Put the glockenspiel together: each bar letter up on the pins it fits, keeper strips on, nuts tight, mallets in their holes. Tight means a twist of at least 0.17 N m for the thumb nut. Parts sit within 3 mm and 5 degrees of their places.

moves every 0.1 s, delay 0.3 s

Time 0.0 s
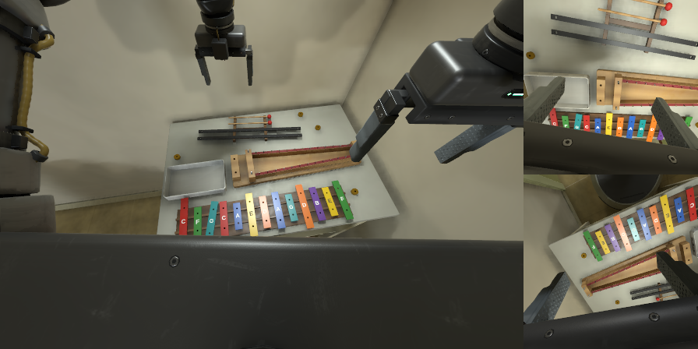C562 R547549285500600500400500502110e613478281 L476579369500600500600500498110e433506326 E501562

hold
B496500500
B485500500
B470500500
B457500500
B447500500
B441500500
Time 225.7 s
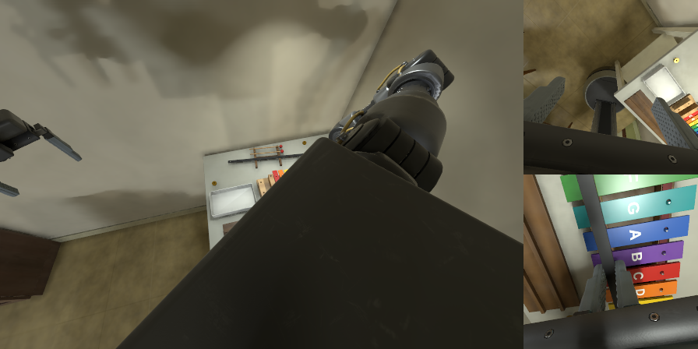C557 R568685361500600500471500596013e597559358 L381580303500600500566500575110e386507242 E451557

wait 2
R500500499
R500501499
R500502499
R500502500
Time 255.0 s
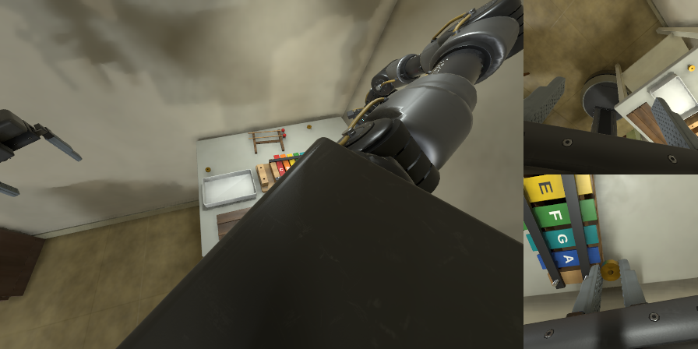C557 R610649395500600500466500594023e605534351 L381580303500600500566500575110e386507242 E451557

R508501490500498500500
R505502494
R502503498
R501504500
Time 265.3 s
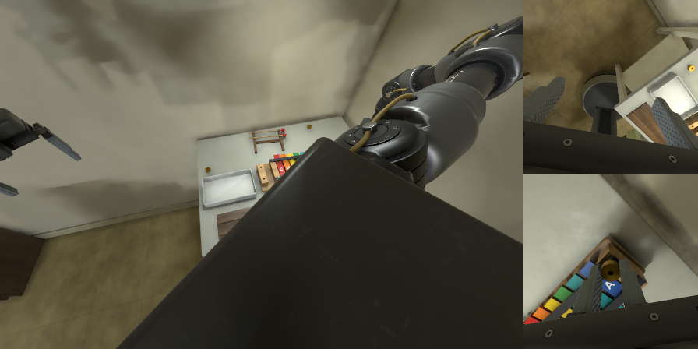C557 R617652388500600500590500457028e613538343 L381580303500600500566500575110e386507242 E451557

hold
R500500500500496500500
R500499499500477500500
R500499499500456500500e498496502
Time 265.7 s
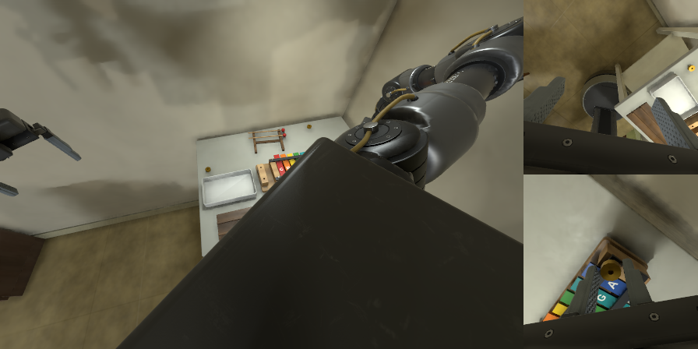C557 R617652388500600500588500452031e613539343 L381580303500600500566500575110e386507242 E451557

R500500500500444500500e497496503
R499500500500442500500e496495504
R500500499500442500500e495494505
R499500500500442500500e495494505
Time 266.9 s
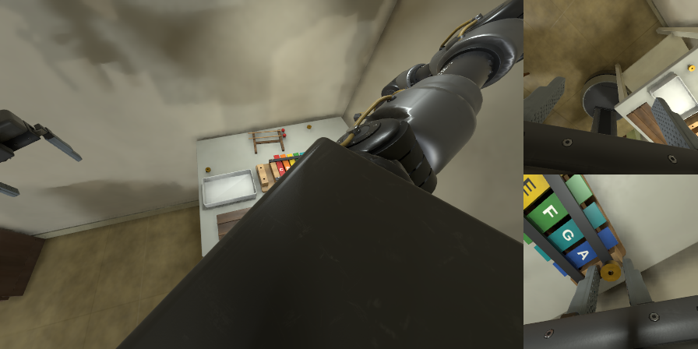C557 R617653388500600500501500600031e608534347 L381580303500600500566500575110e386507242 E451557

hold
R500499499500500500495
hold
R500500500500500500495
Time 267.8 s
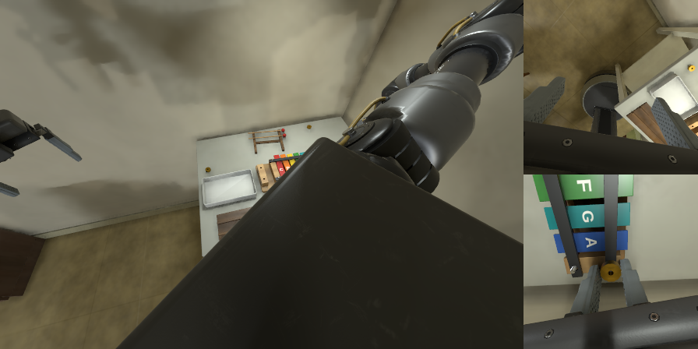C557 R617653388500600500460500592026e607533349 L381580303500600500566500575110e386507242 E451557

R500500500500504500495
R500500500500523500500
R500499500500544500504
R500499500500555500500
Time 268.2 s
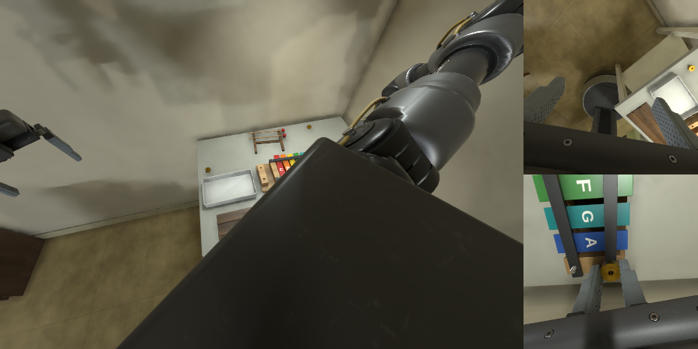C557 R617653388500600500461500592023e607533349 L381580303500600500566500575110e386507242 E451557

R500499499500557500500e507505493
R500499499500557500500
R500499499500558500500
R500499499500558500500
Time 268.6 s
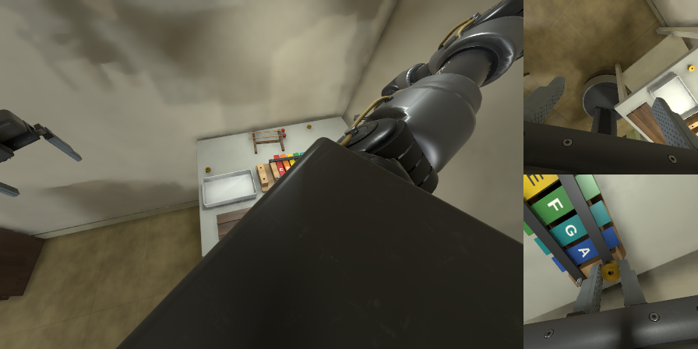C557 R617653388500600500511500599023e608534348 L381580303500600500566500575110e386507242 E451557

R499499499500558500500
R499499499500558500500e506507494
R500499500500557500500e506507494
R500499500500558500500e506507494
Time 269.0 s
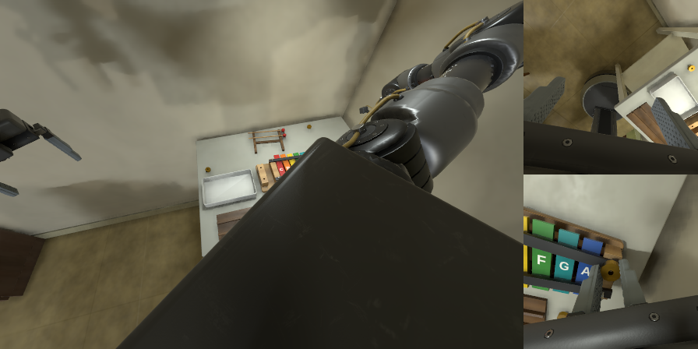C557 R617653388500600500580500560023e610536345 L381580303500600500566500575110e386507242 E451557

R499499499500555500514
R499499500500535500508
hold
hold
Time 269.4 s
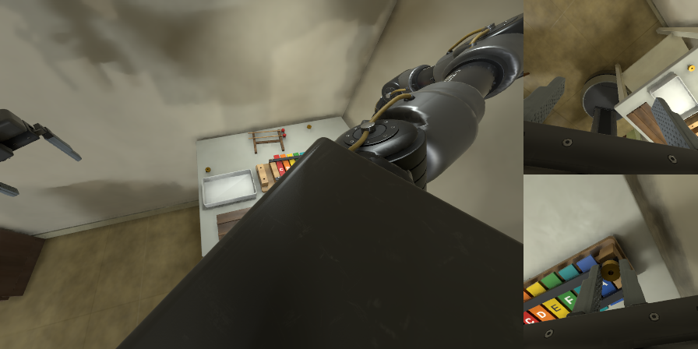C557 R617653388500600500598500481023e612539343 L381580303500600500566500575110e386507242 E451557

R500500499500496500500
R500500499500477500500
R500500500500456500500
R500500500500445500500
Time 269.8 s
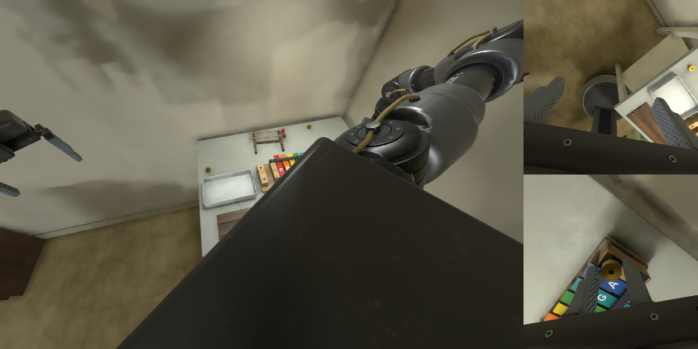C557 R617653388500600500588500452031e613540342 L381581303500600500566500575110e386507242 E451557

R500499500500443500500e497495503
R500499499500442500500
R500500500500442500500
R500501499500443500500
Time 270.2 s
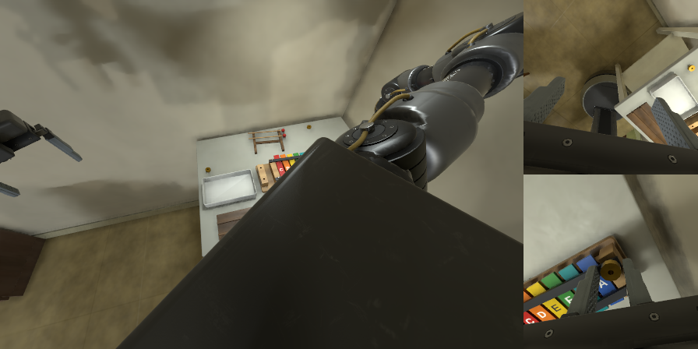C557 R617653388500600500600500501031e611538344 L381581303500600500566500575110e386507242 E451557

R500500500500442500500
R500499500500442500500
R500500500500442500500e496497503
R500500500500443500500e497498503
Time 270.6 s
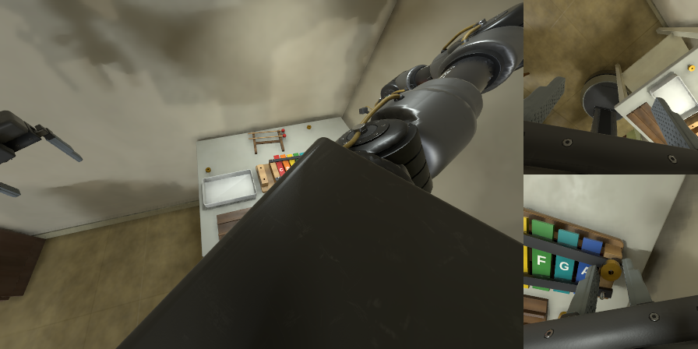C557 R617653388500600500567500574031e610536346 L381581303500600500566500575110e386507242 E451557

R500500500500445501500
R500500500500465500500
R499501499500486500500
R499500500500498500500
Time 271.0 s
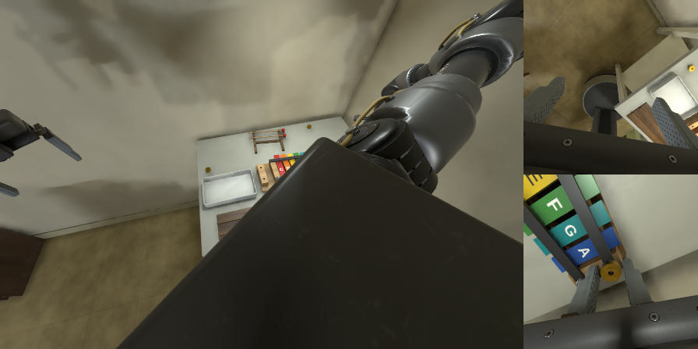C557 R617653388501600500491500600031e608534348 L381580303500600500566500575110e386507242 E451557

hold
hold
R500500499500500500495
hold
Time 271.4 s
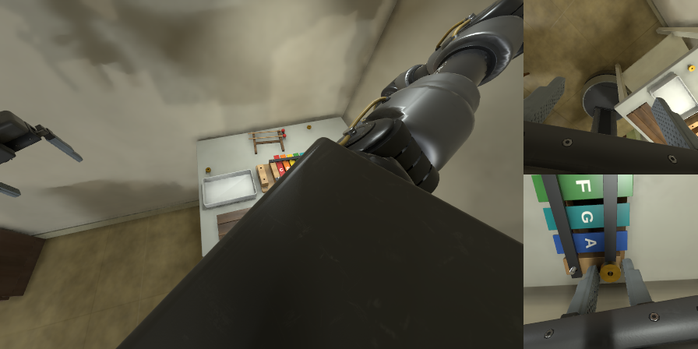C557 R617654388500600500460500592031e607534349 L381581303500600500566500575110e386508242 E451557

R500500500500500500495
R500499500500500500495
hold
R500500500500500500495
R500500500500500500495
hold
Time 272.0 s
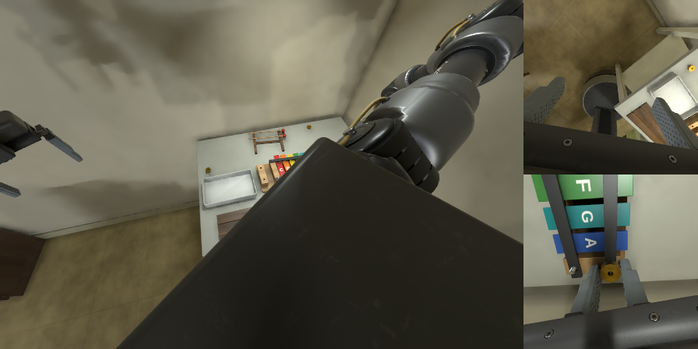C557 R617654388500600500460500592026e607534349 L381581303500600500566500575110e386507242 E451557

R500500500500504500495
R500500500500523500504
R500499500500544500500
R500499500500556500500
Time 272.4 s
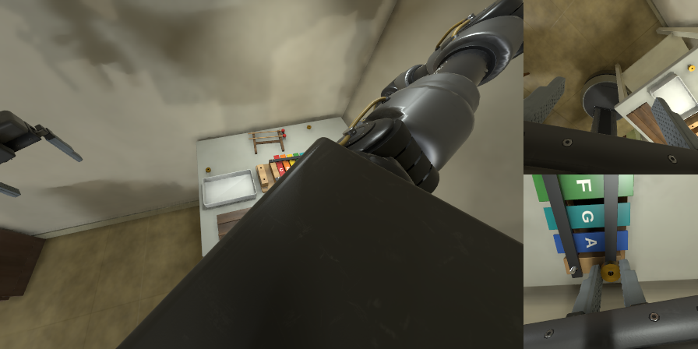C557 R617654388500600500460500592023e607534349 L381581303500600500566500575110e386508242 E451557

R500499500500557500500e507505493
R500499500500558500500
R500499500500558500500
R500499500500558500500
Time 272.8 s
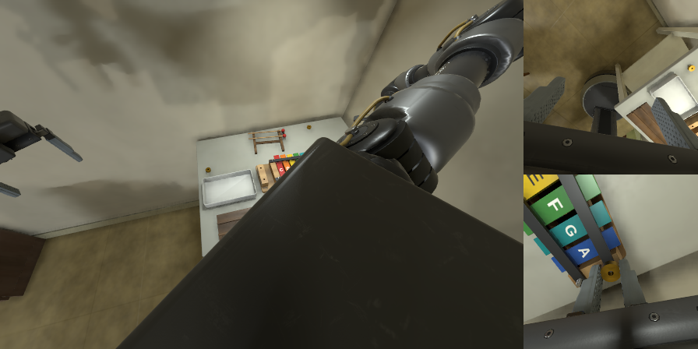C557 R617654388500600500511500599023e608535348 L381581303500600500566500575110e386508242 E451557

R500499500500558500500
R500499500500559500500e506506493
R500499500500558500500e507507492
R500499499500558500500
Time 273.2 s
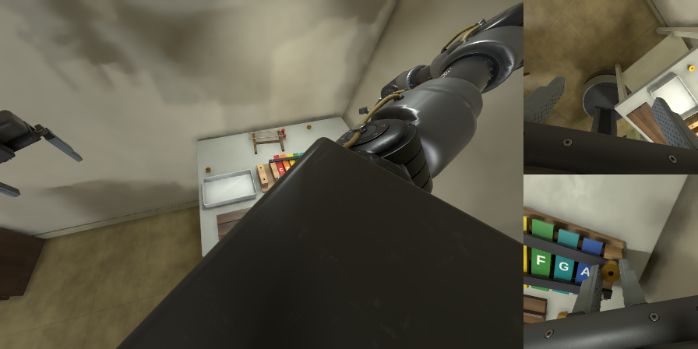C557 R617654388500600500580500560023e610537346 L381581303500600500566500575110e386507242 E451557

R500499499500554500514
R500499499500534500508
R500499499500514500500
hold
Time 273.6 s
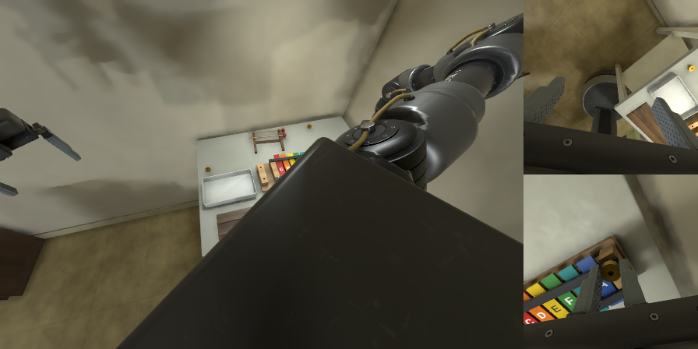C557 R617653388500600500598500481023e612538343 L381580303500600500566500575110e386507242 E451557

R499499500500496500500
R499500500500477500500
R499500500500456500500
R500500499500445500500e496495504
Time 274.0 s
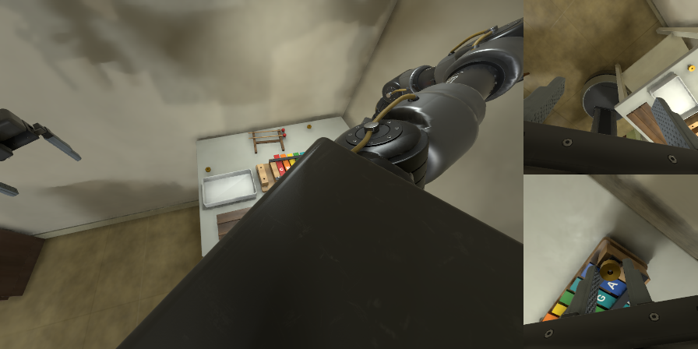C557 R617653388500600500588500452031e613539343 L381580303500600500566500575110e386507242 E451557

R499499500500442500500e497496503
R499499500500442500500
R500500500500442500500
R500501500500443500500
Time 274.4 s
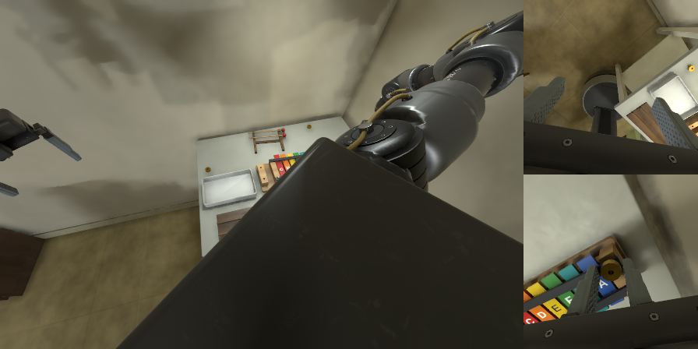C557 R617653388500600500600500501031e612537344 L381580303500600500566500575110e386507242 E451557

R500500500500442500500
R500499500500441500500
R500499500500443500500e497497503
R500500500500442500500
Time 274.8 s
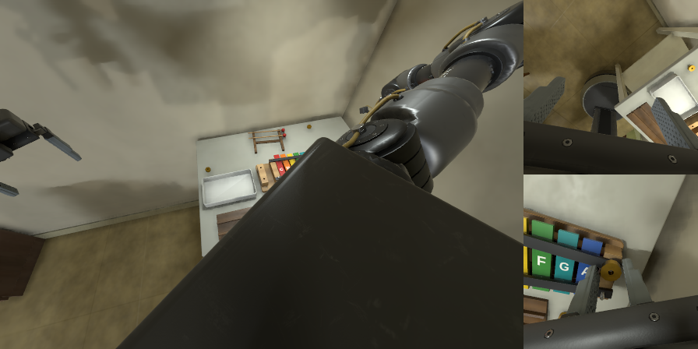C557 R617653388500600500567500574031e610535346 L381580303500600500566500575110e386507242 E451557

R500500500500446500500
R501500499500464500500
hold
hold
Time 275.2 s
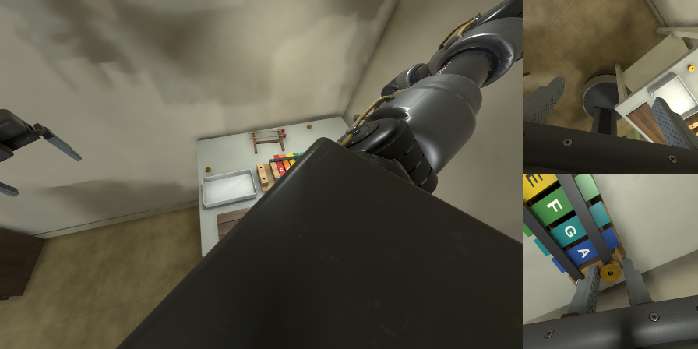C557 R617653388500600500491500600031e608534348 L381580303500600500566500575110e386507242 E451557

R500499500500500500495
hold
R500500500500500500495
R500500500500501500495
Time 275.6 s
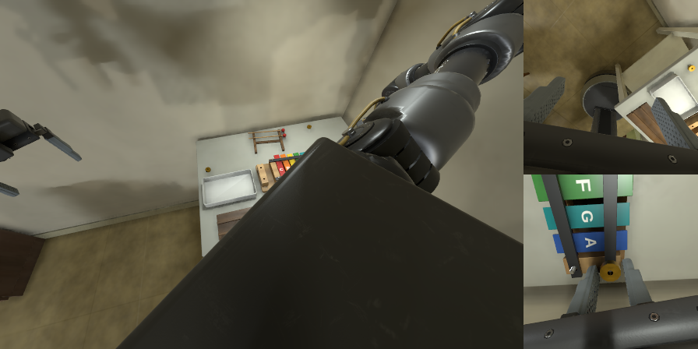C557 R617653388500600500460500592031e607533349 L381580303500600500566500575110e386507242 E451557

hold
hold
R500500500500500500495
R500500500500500500495
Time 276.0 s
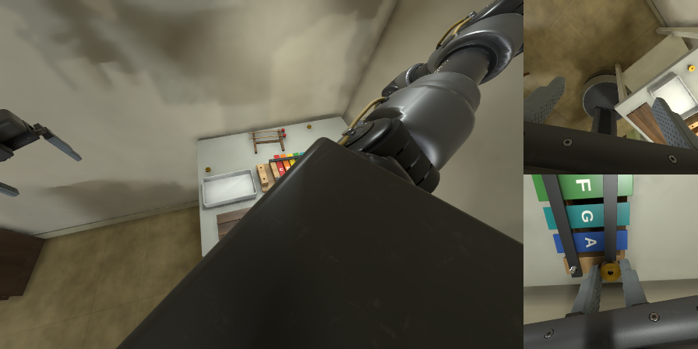C557 R617653388500600500461500592024e607533349 L381580303500600500566500575110e386507242 E451557

R500500500500503500504
R500500500500523500500
R500499500500544500500
R500499500500555500500
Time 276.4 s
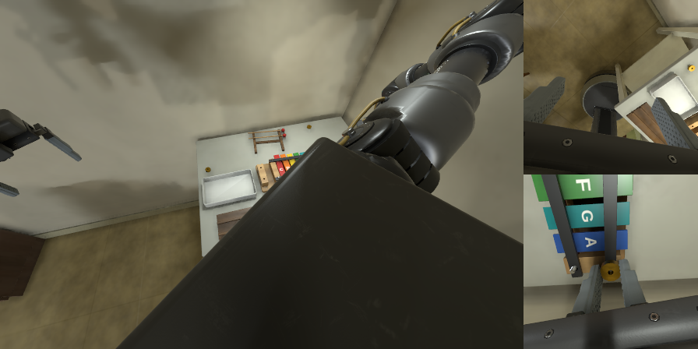C557 R617653388500600500461500592023e607533349 L381580303500600500566500575110e386507242 E451557

R499499500500557500500e507505493
R499499500500558500500e507506493
R499499500500558500500e506506494
R499499500500557500500e505504495
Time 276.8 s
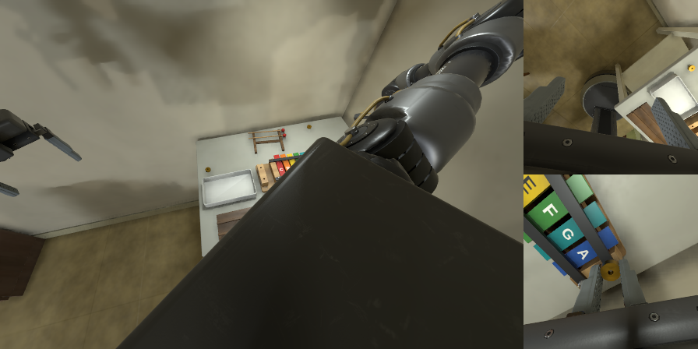C557 R617653388500600500521500598023e608534348 L381580303500600500566500575110e386507242 E451557

R499499500500558500500e505505495
R499499500500558500500e505505495
R499499500500558500500e506506494
R499499500500558500500
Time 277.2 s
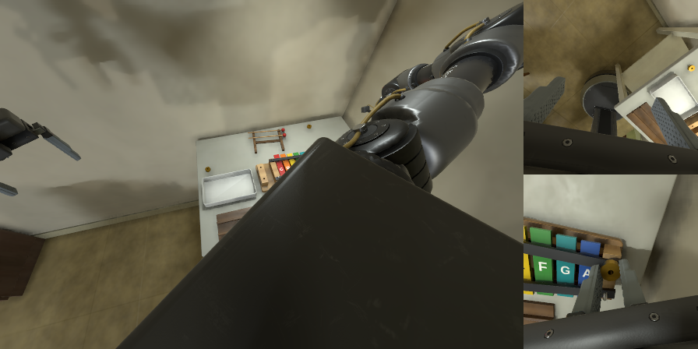C557 R617653388500600500586500551023e610536345 L381580303500600500566500575110e386507242 E451557

R499499500500554500514
R499499500500535500508
hold
R500499500500502499500
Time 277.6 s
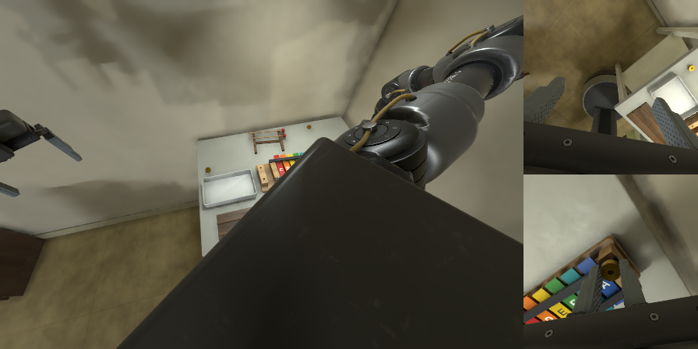C557 R617653388500600500596500471023e612539343 L381580303500600500566500575110e386507242 E451557

R500500500500496499500
R500500499500477500500
R500500499500456500500
R500499499500444500500
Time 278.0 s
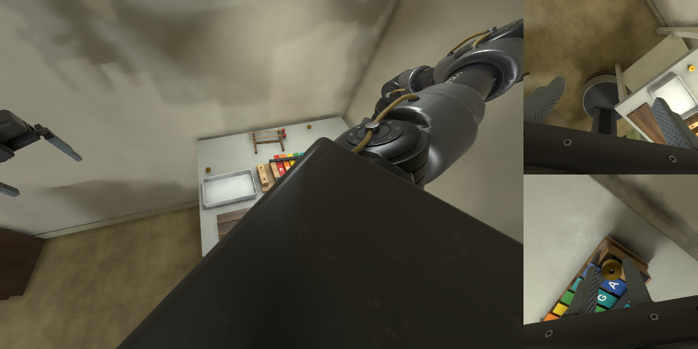C557 R617653388500600500588500452031e613540343 L381580303500600500566500575110e386507242 E451557

R500499500500442500500e497496503
R500500500500442500500
R500500500500443500500
R500500499500442500500
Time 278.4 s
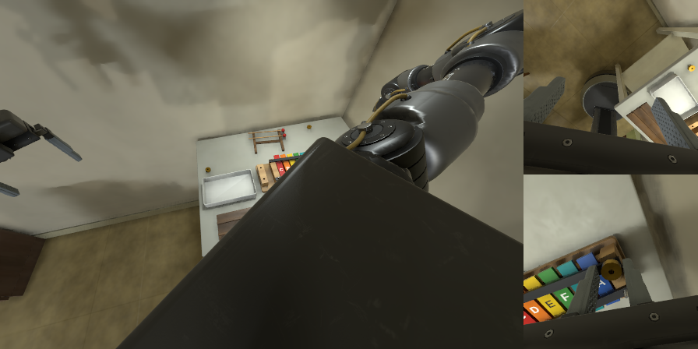C557 R617653388501600500599499512031e611538344 L381580303500600500566500575110e386507242 E451557

R500500499500442501500
R500499500500442500500
R501499500500443500500e496497504
R500500500500443500500e497498503
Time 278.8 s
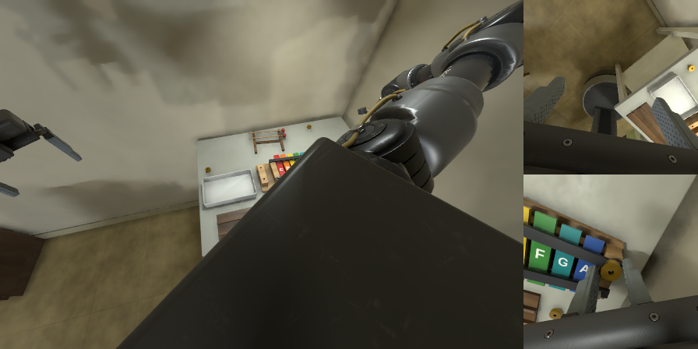C557 R617653388500600500559500581031e610535346 L381580303500600500566500575110e386507242 E451557

R500500500500446500500
R500500500500464500500
hold
R500499500500498500500
